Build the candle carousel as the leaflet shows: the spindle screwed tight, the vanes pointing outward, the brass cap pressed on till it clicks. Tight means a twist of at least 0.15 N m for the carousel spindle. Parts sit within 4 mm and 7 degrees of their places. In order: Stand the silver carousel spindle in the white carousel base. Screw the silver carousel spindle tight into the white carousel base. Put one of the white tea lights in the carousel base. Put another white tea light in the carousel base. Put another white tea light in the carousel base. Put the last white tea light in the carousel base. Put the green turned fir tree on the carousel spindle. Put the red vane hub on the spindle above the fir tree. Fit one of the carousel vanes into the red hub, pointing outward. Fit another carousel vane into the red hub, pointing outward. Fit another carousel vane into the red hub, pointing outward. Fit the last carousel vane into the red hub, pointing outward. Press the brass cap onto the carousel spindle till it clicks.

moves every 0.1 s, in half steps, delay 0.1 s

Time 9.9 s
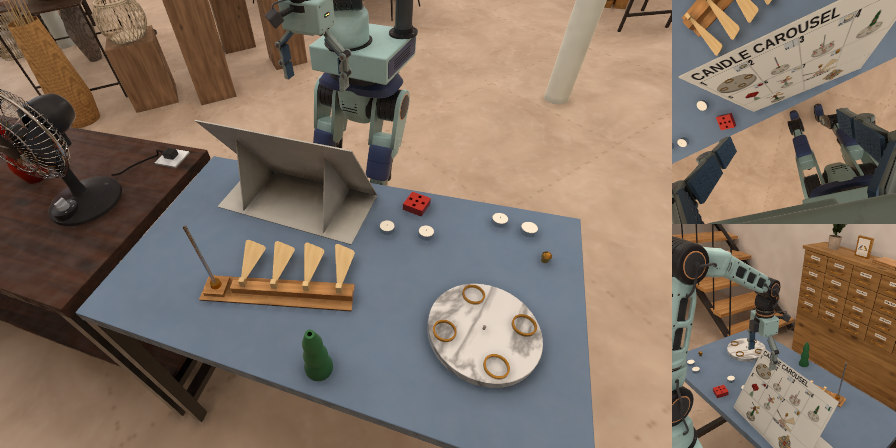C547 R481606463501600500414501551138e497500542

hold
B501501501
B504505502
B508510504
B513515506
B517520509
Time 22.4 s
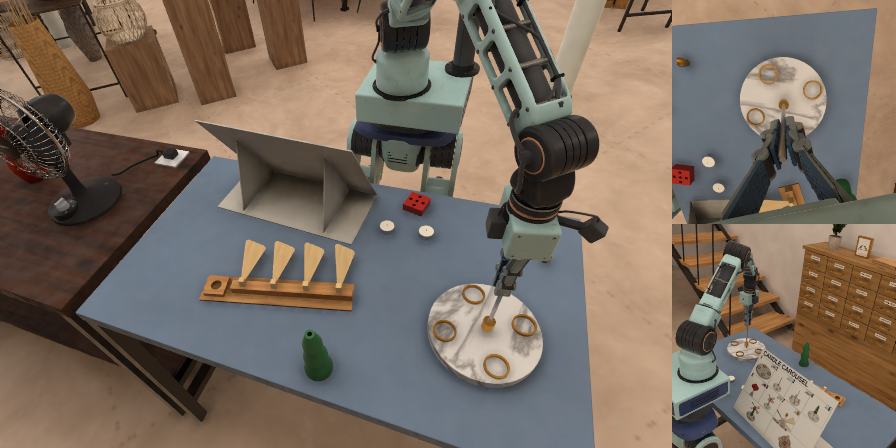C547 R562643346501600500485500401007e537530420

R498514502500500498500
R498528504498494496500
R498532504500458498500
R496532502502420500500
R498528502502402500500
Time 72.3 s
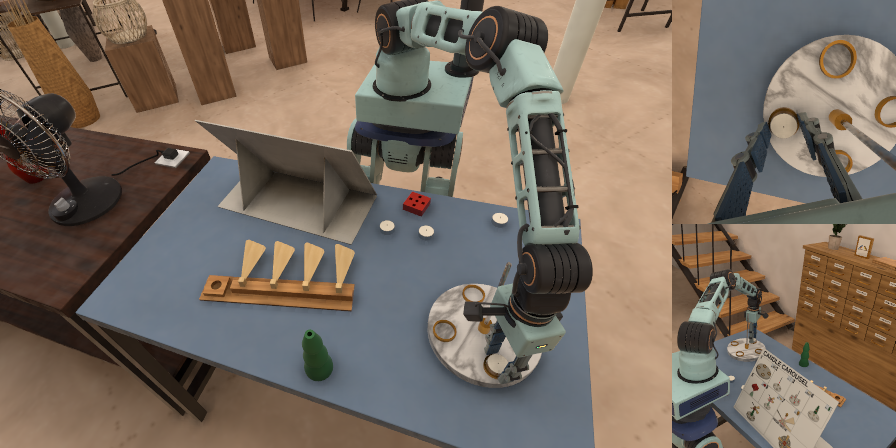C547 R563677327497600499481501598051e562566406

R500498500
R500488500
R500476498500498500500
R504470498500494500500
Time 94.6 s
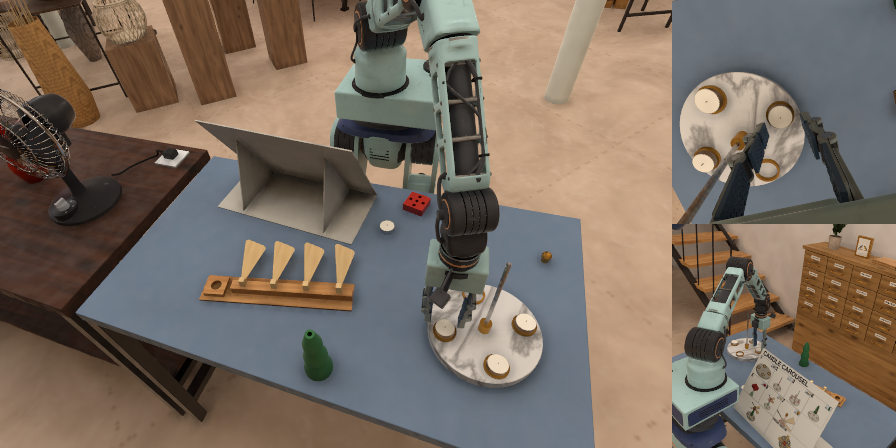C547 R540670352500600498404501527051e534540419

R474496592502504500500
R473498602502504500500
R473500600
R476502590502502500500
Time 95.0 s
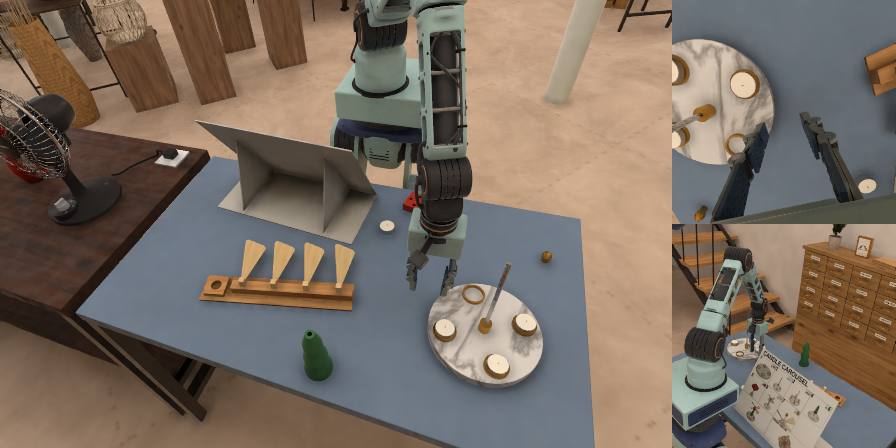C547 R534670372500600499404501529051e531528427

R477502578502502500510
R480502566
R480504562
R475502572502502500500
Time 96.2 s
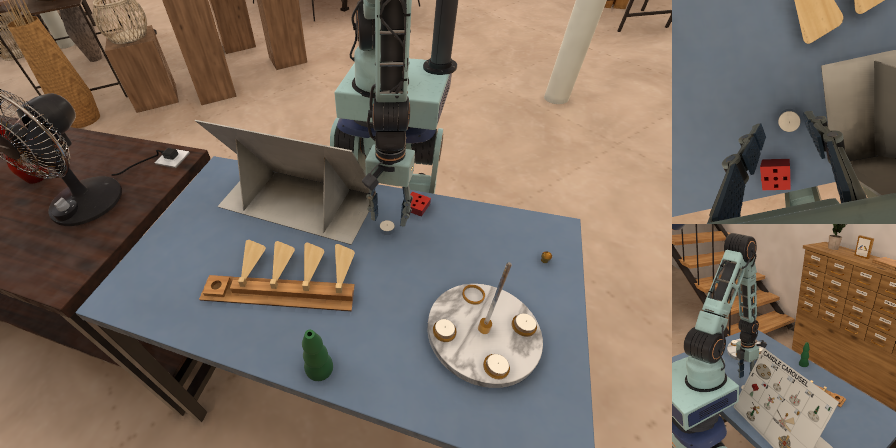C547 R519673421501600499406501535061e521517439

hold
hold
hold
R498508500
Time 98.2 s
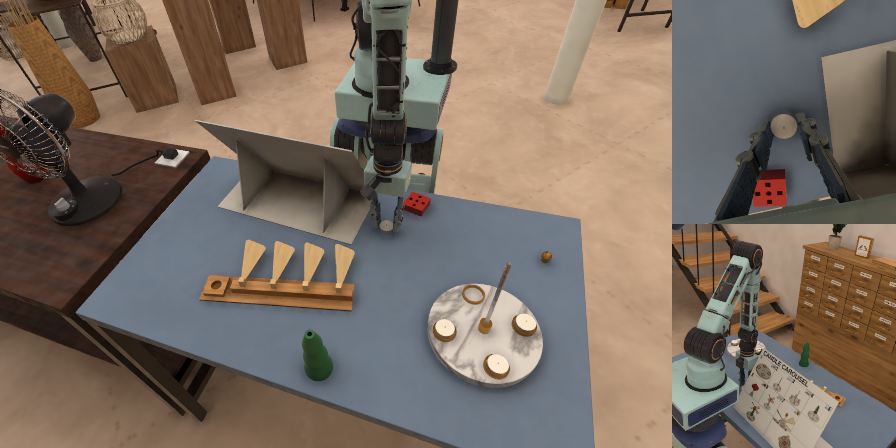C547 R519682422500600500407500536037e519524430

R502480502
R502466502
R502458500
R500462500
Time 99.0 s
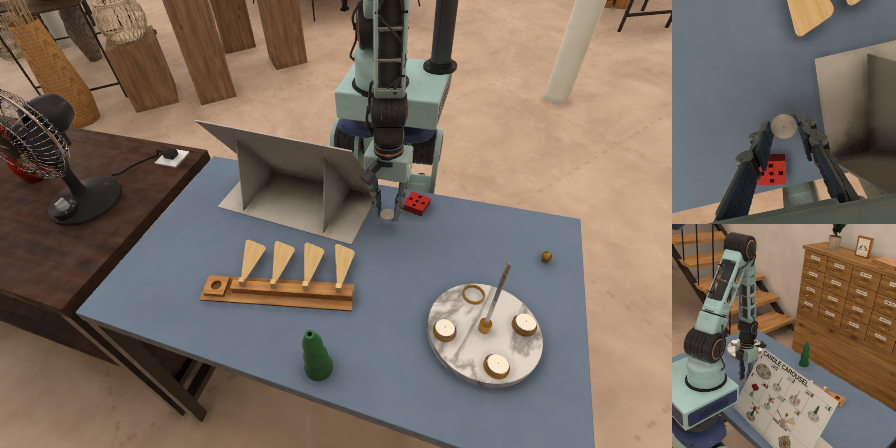C547 R519672423500600500407500536037e521515441

R507500491498502500500
R514500479496506502500
R525498464496508502500
R535496451496508502500
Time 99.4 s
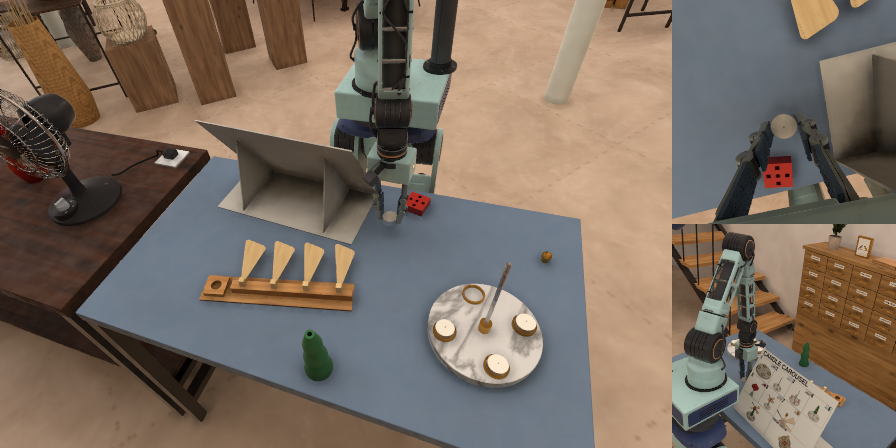C547 R522672418500600498408501539037e524516440

R543496442496508502500
R550498432496508504500
R559498421494508503500
R566498412494508501500
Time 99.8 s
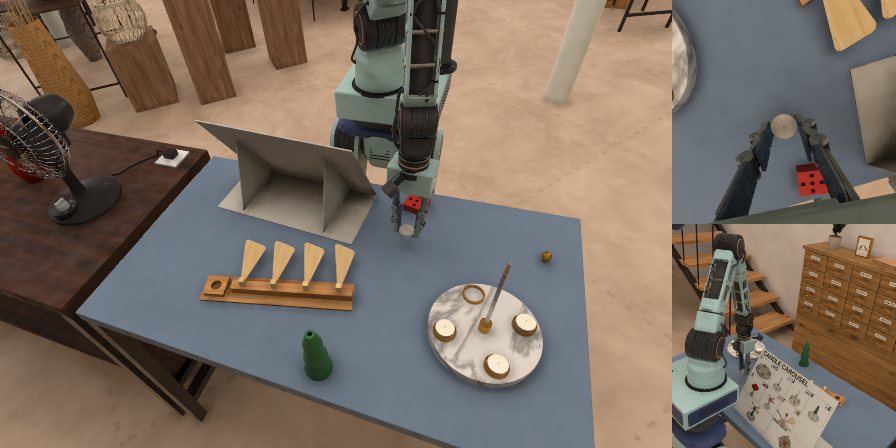C547 R535671401497600495411500545037e537519439

R571496408494508501500
R571496408494508501500
R568498410494510501500
R566500412494510503500
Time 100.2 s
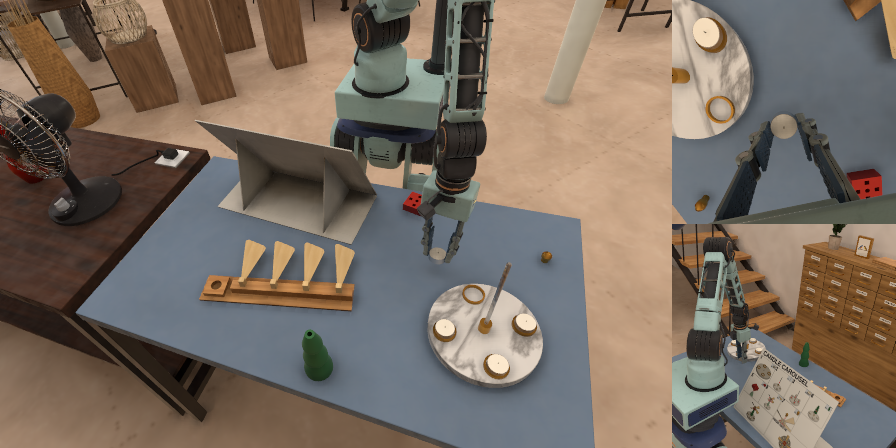C547 R548670384496600492414500551037e550526436

R562504417494508503500
R555506429494506501500
R537508451494506501500
R519508472
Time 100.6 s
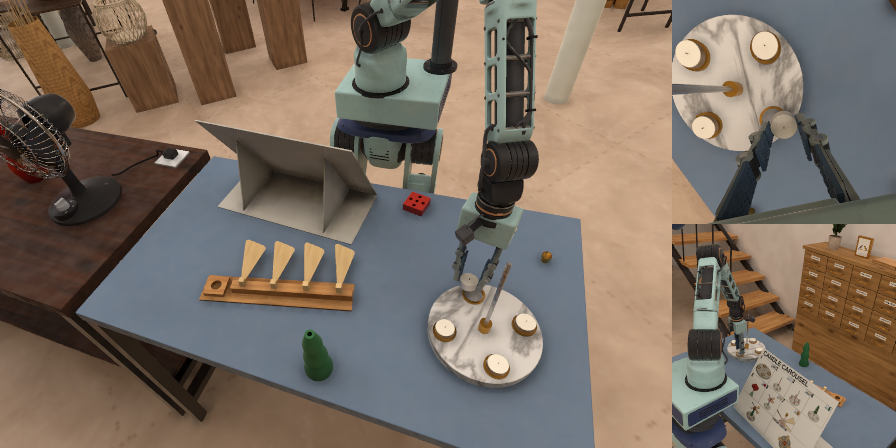C547 R560671369493599489417500555037e559535433

R509506487
hold
hold
hold
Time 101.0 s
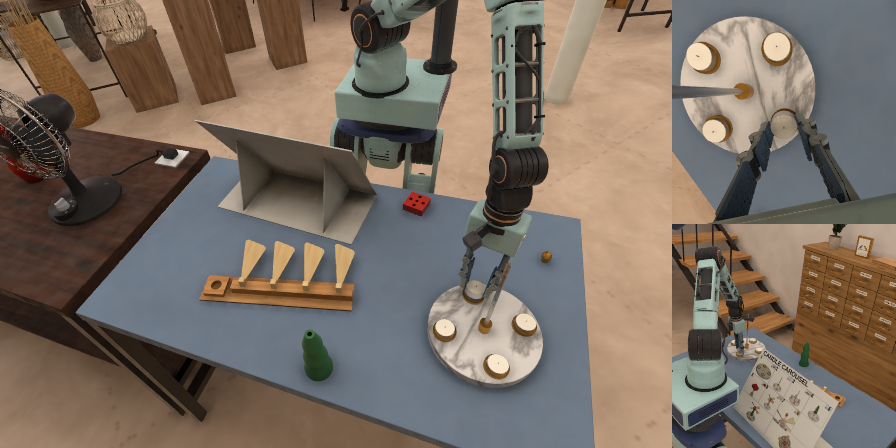C547 R561672367493599488417500556037e560536432

R500504500498502502500
R500510500496502504500
R500512500
R502510502
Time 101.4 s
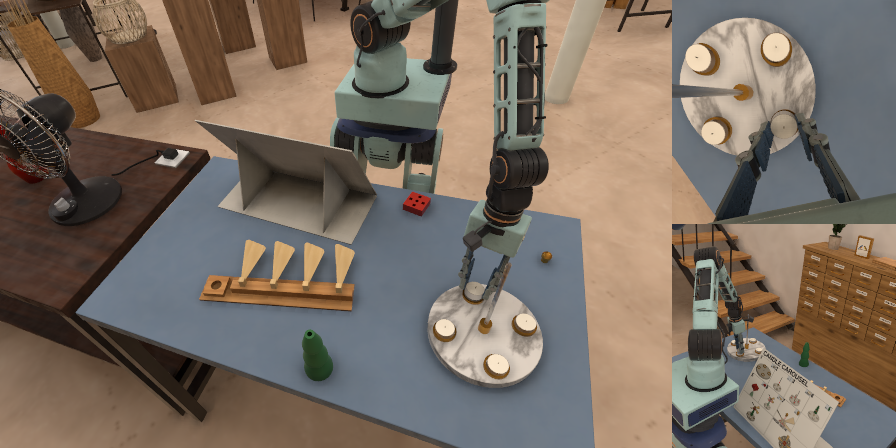C547 R561674367491599486417500556037e562537432

R504506504
R505504507
R502504504504500498500
R498506500509500495500
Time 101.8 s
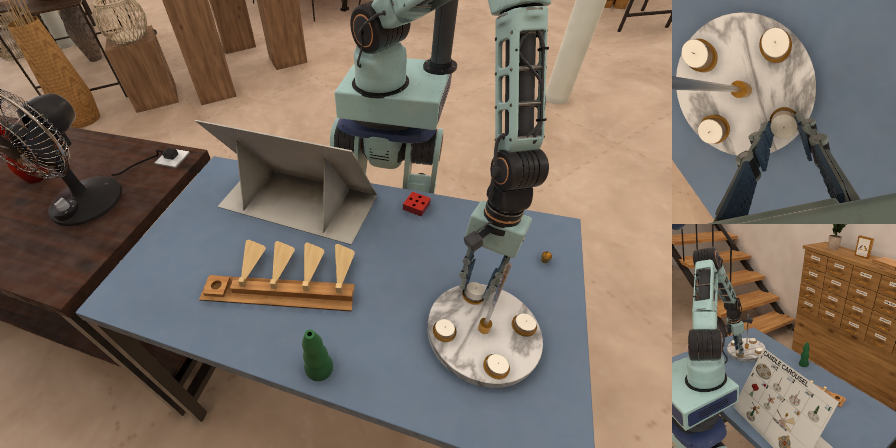C547 R561675368492599488417500556037e562538432

R498510496515500489500
R499508494517500488500
R498504496511500491500
hold
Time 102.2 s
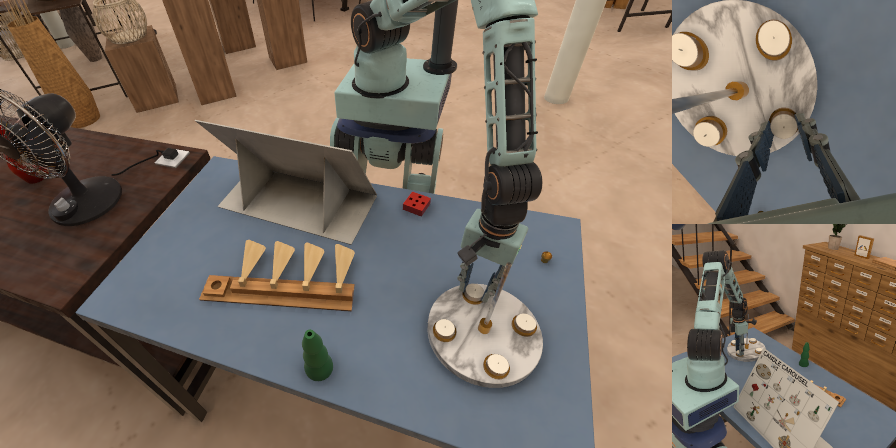C547 R561676367499600498417500556037e555540426

hold
R500500500500500500515
R500502500502500500514
R500502500500500500500
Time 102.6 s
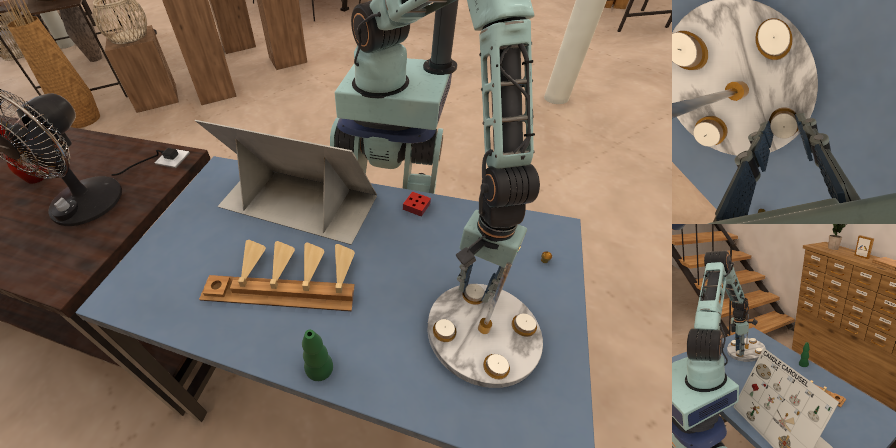C547 R561677367499600498417500556051e554540426

R500500500
R500496500
R498486500
R498476500
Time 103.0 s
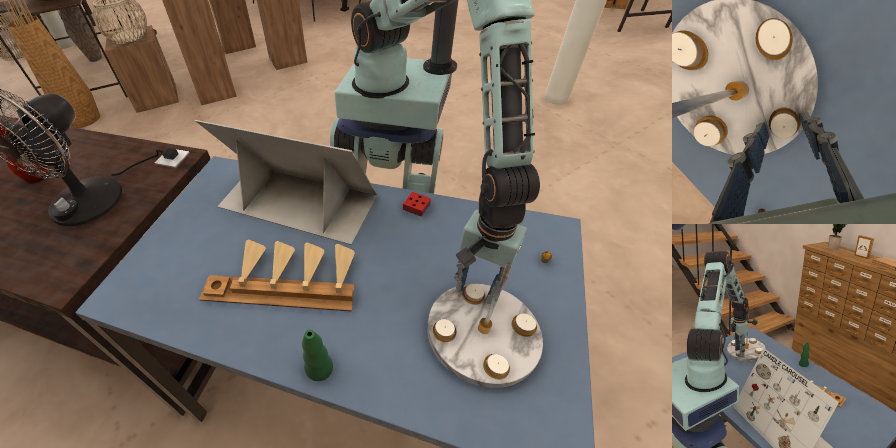C547 R561675367499600498417500556051e554539426

R492470497500498500500
R480468496502496500500
R457466488502496500500
R433464482500496500500
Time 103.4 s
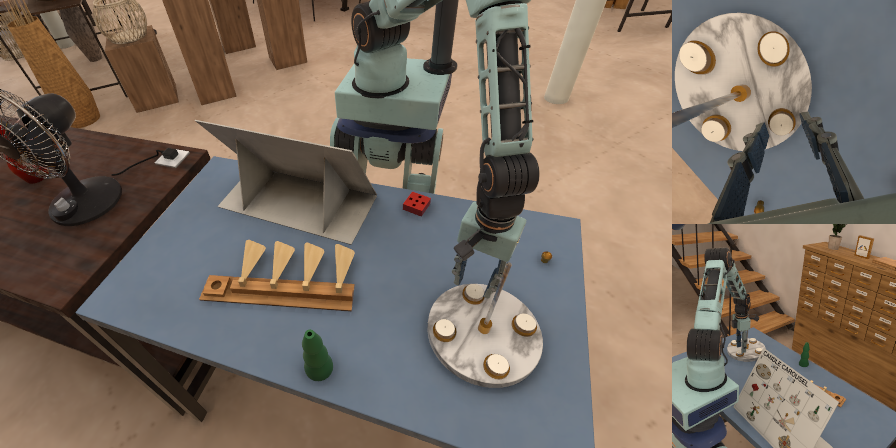C547 R556668366499600498416500555051e551535428

R414462478500496498500
R402458475500496498500
R400458477502496500500
R402458477502496500512
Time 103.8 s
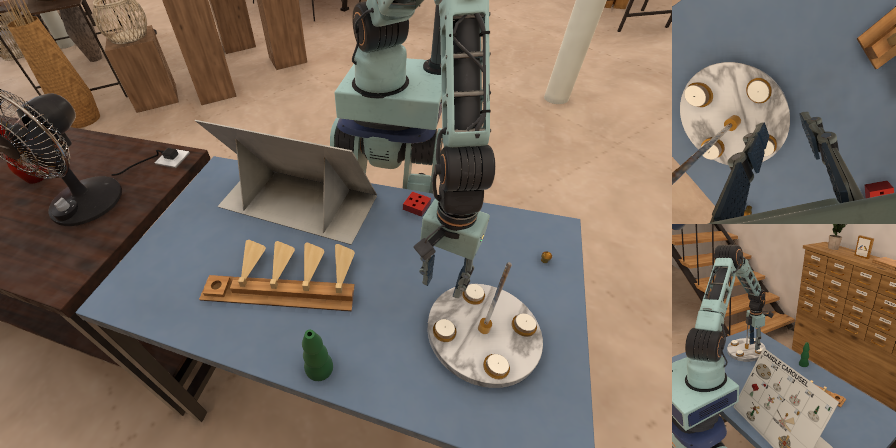C547 R536660361500600498415501552051e538530427

R404458477500494500500
R400458473500494500500
R405466463
R408476451502498500500
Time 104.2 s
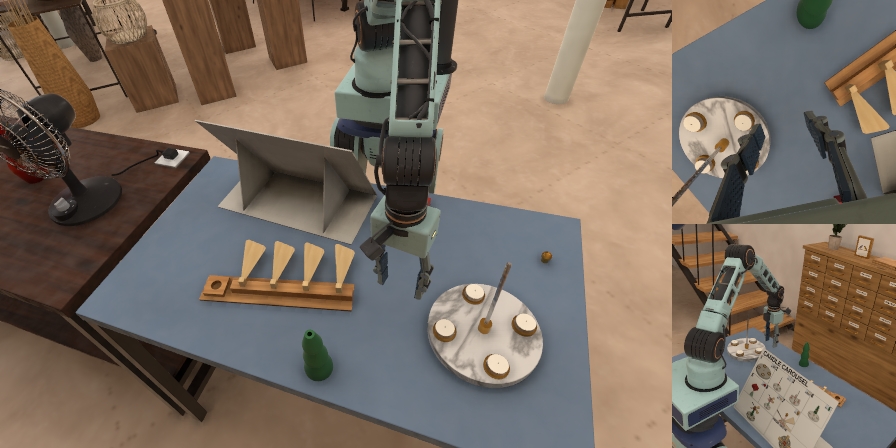C547 R515651354500600499413501549063e526529426

R409484443
R405486441500498502500
R403488441498496502500
R403488441498496500500
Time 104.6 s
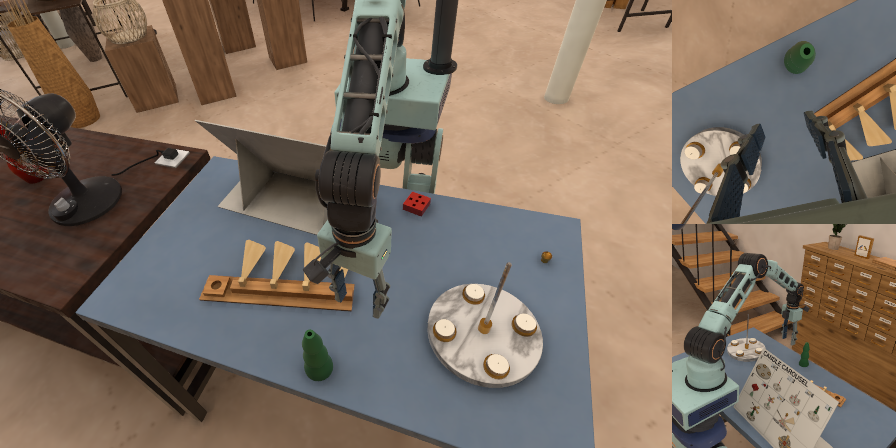C547 R494647342500600500412500547063e515539419

R413492446500496500500
R428498455500494500500
R449502467500494500500
R470504481498494500500
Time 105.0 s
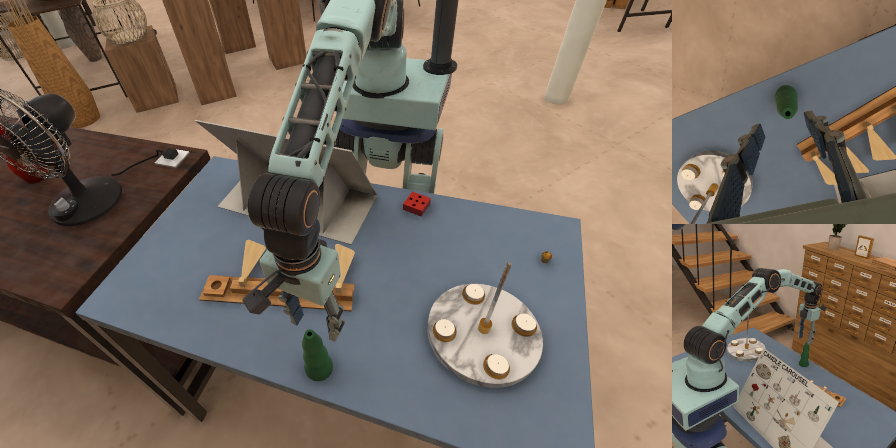C547 R478646332501600501410500543063e504553412

R489504491
hold
hold
R500498500
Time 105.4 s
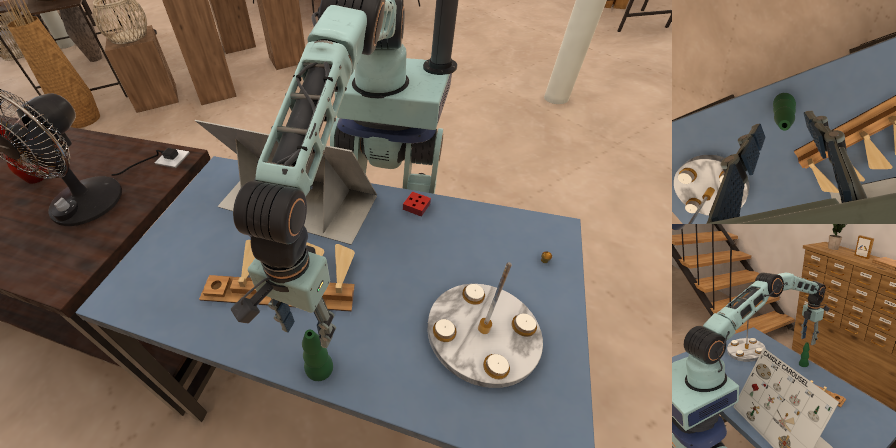C547 R477647331501600500409501542063e503554412

hold
hold
R500512502
R502524502
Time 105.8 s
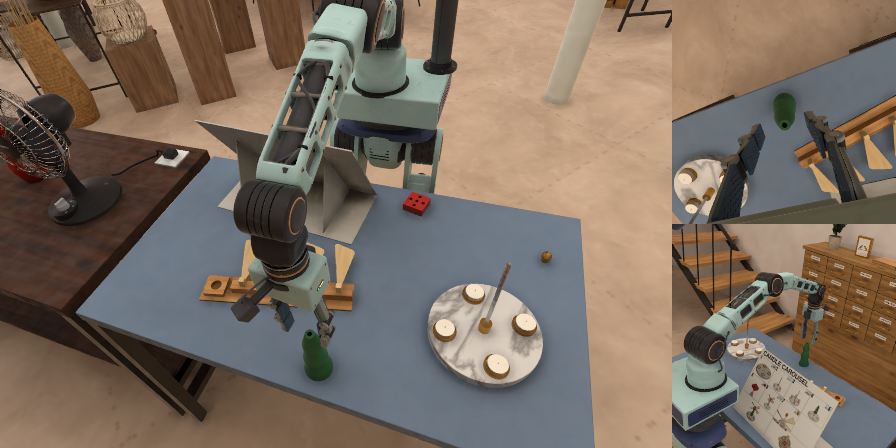C547 R477648331501600500409501542063e504554412

R502540504
R502550504500500500486
R502554504
R502548502
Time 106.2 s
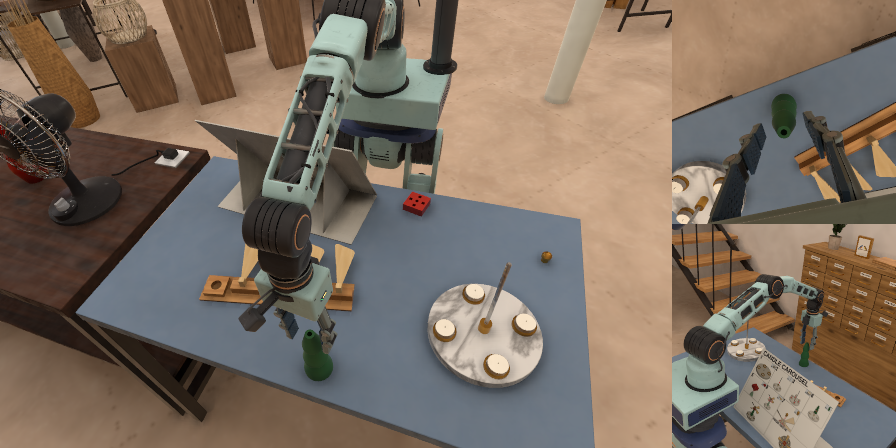C547 R477659332501600500409501542049e503558411

R500536500
R500526500
R500514498
hold
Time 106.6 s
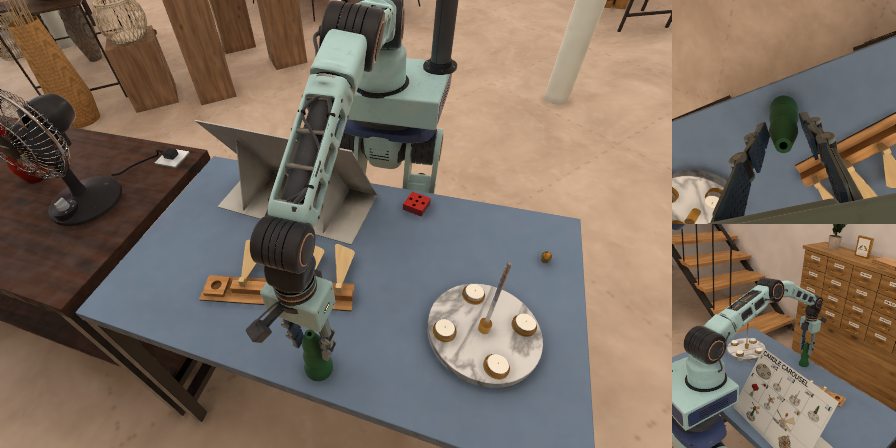C547 R477664332501600500409501542049e503561410

R500500500
R500500502500500500474
hold
hold
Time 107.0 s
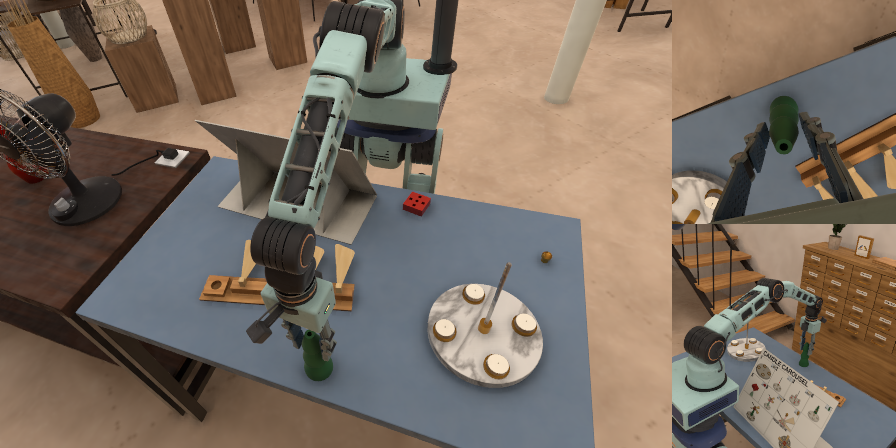C547 R477664332501600500409501542040e503560410

hold
hold
hold
hold
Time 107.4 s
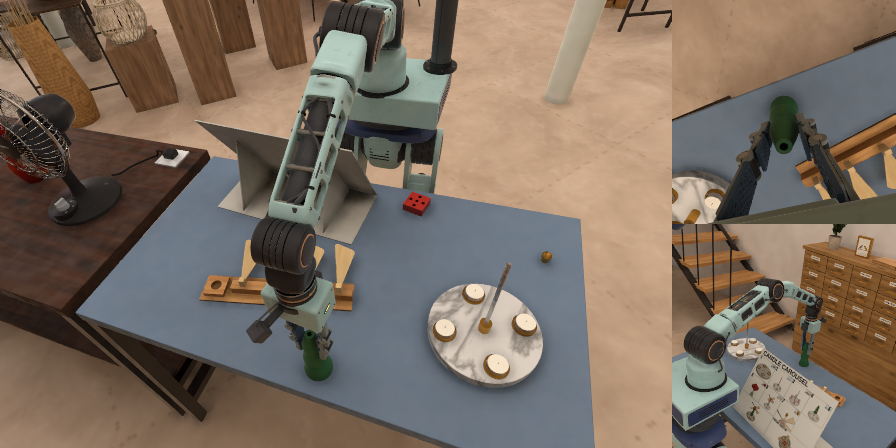C547 R477664332501600500409501542036e503560410

R500492500
R500480498
R502464500
R502454500
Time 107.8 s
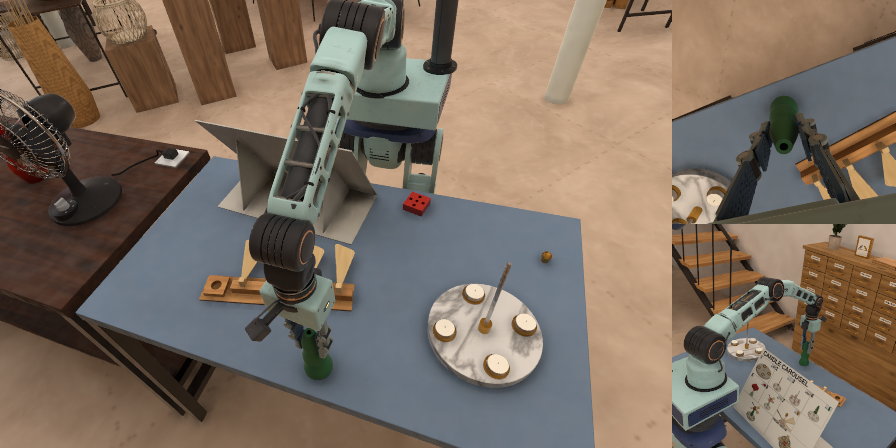C547 R478659332501600500409501542036e503558410

R500460500
R498474500
R498488500
hold
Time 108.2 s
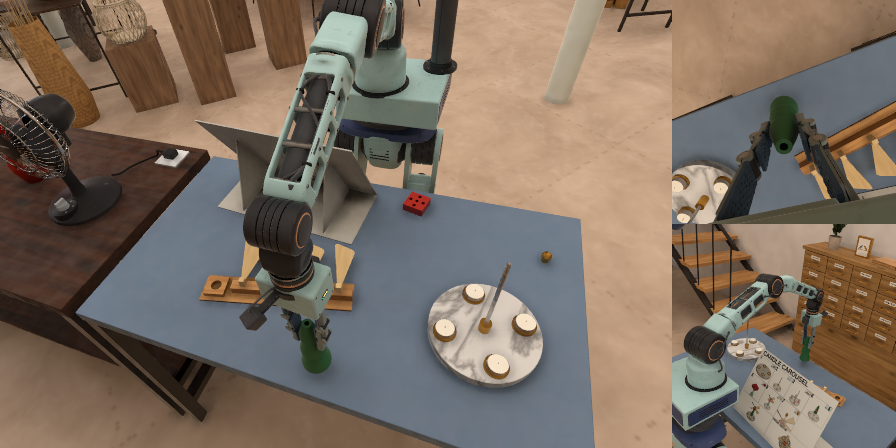C547 R477654332501600500409501542036e504555411

hold
hold
R510494503e514494499
R522486506
R540468506
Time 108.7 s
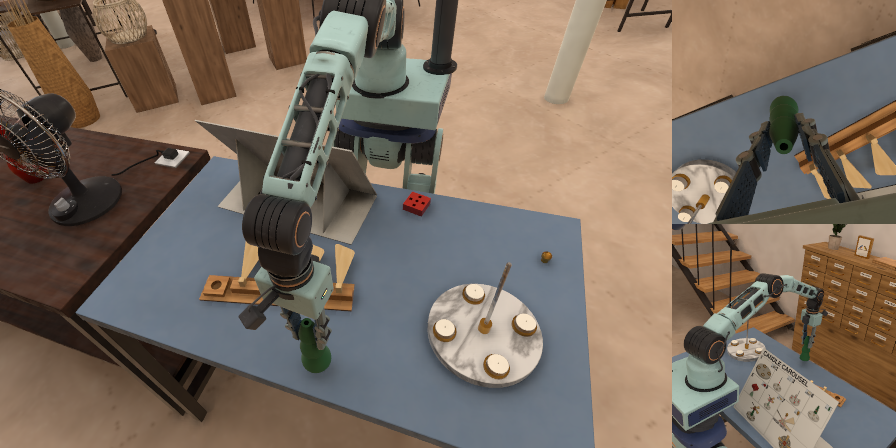C547 R480652333501600500409501542036e506554412

R555454509
R571444511
R579436511502500500500
R581430511
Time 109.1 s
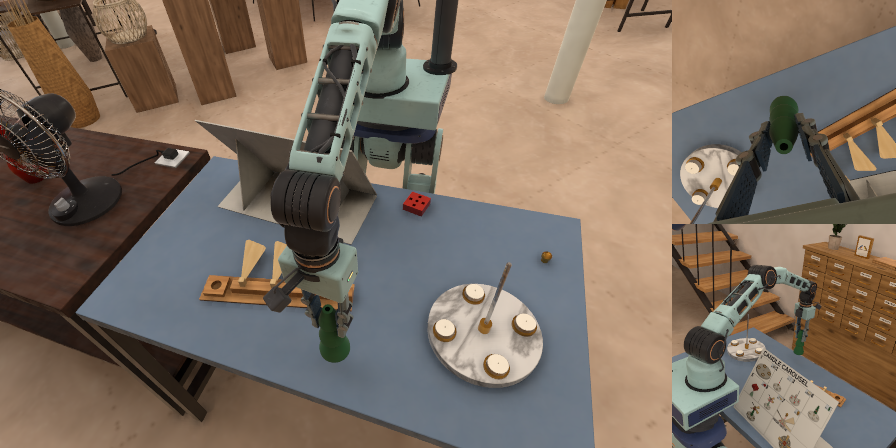C547 R492643334501600499409501542036e515543416

R579430513
R577426513
R575424515502498498500
R571424515
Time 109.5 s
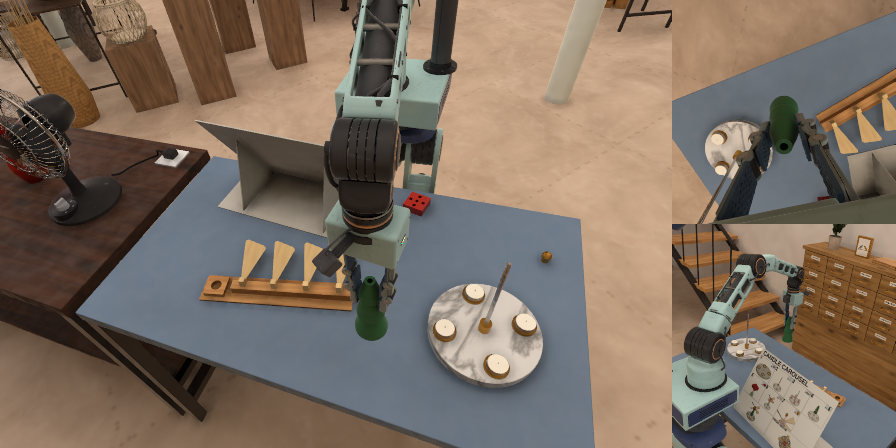C547 R511625338500600500409500542036e523534422

R573424515
R575428515
R579432515
R585444516
